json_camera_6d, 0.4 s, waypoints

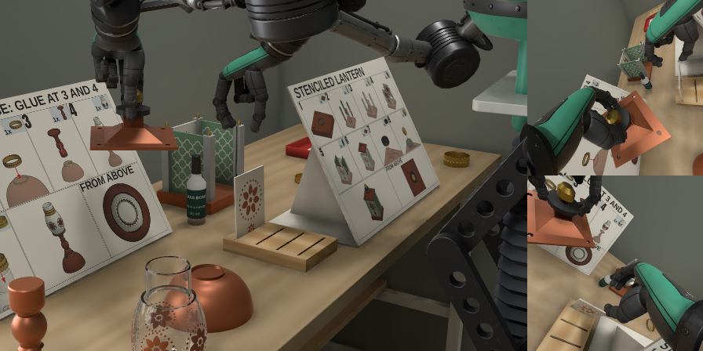R -37 -89 1326, -2 95 30, -85 -18 50, 36, tips 15 21 124, 24 72 125, 6 72 126, -10 40 66, -21 39 59. L -202 -104 1208, -2 95 30, 13 30 -94, 43, tips 15 -17 124, 24 -76 126, 6 -74 125, -10 -43 56, -22 -42 51. Camera 525, 2 -95 -30
{"right": {"position": [-0.037, -0.089, 1.326], "rotation": [-0.533, 0.242, -0.811, -0.846, -0.175, 0.504], "gripper": 0.036, "thumb": [0.015, 0.021, 0.124], "index": [0.024, 0.072, 0.125], "middle": [0.006, 0.072, 0.126], "ring": [-0.010, 0.040, 0.066], "little": [-0.021, 0.039, 0.059]}, "left": {"position": [-0.202, -0.104, 1.208], "rotation": [0.991, -0.022, 0.133, 0.134, 0.299, -0.945], "gripper": 0.043, "thumb": [0.015, -0.017, 0.124], "index": [0.024, -0.076, 0.126], "middle": [0.006, -0.074, 0.125], "ring": [-0.010, -0.043, 0.056], "little": [-0.022, -0.042, 0.051]}}

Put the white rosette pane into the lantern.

{"right": {"position": [-0.025, -0.037, 1.333], "rotation": [-0.532, 0.241, -0.812, -0.847, -0.173, 0.503], "gripper": 0.036, "thumb": [0.015, 0.021, 0.124], "index": [0.024, 0.072, 0.125], "middle": [0.006, 0.072, 0.126], "ring": [-0.010, 0.040, 0.066], "little": [-0.021, 0.039, 0.059]}, "left": {"position": [-0.202, -0.105, 1.208], "rotation": [0.991, -0.021, 0.133, 0.134, 0.298, -0.945], "gripper": 0.029, "thumb": [0.017, -0.044, 0.118], "index": [0.022, -0.064, 0.124], "middle": [0.006, -0.060, 0.121], "ring": [-0.010, -0.043, 0.056], "little": [-0.021, -0.041, 0.051]}}
